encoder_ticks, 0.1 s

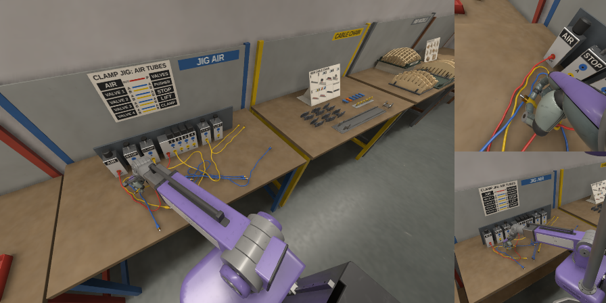R joints -11 82 76 14 -57 -5, 643 181 68, -24 15 -96, 94 27 -20, 0, tips 18 36 104, 19 58 104, 7 32 70, -8 29 64, -17 31 56. Torso joints 708. Base. Camera 16 119 838, 51 -45 -73, -66 -75 0
1921,2979,76,2207,1397,1996,0,18,36,104,19,58,104,7,32,70,-8,29,64,-17,31,56,708,0,0,2048

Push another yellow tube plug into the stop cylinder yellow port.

1904,2979,70,2111,1420,2219,0,20,53,93,22,43,94,7,32,70,-8,29,63,-17,31,57,708,0,0,2048
